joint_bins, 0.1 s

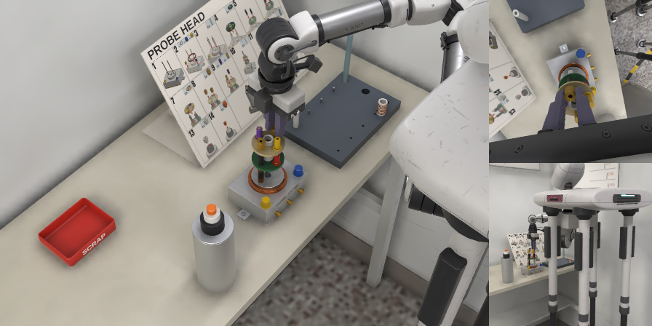R joints 64 109 -81 128 -70 85 156, 603 21 189, 0 0 -100, -100 2 0, 16. Torso joints 687. Base. Camera -97 766 1258, 48 -45 -76, -70 -72 -1

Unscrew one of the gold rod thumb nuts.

126 123 130 127 126 134 87 18 128 128 128 128
